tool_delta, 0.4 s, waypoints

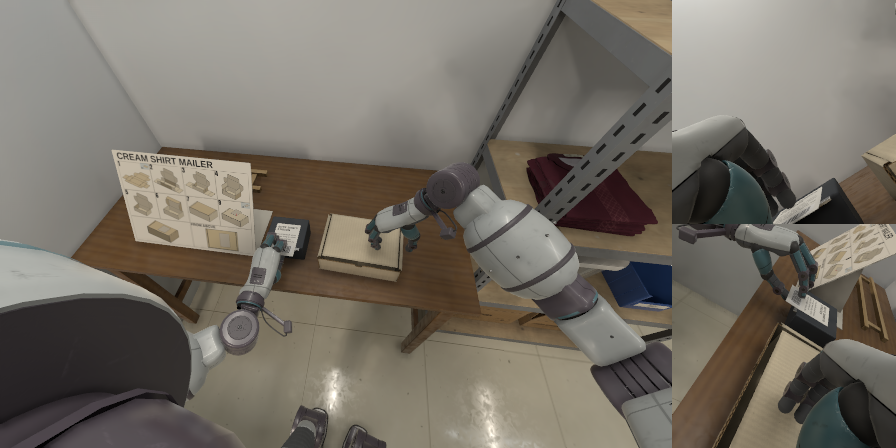R 160 629 392, 15 99 -2, -95 16 25, 66, tips 21 15 153, 30 101 154, 6 101 155. L -162 668 394, 9 64 76, -8 77 -64, 20, tips 22 -37 153, 29 -77 155, 6 -79 155. Base. Camera 755, 0 80 59, 100 0 0

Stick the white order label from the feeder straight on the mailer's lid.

R500500500500500500499t500500500i500500500m500500500 L500500500500501501483t500492500i500511500m500510500 B500500500
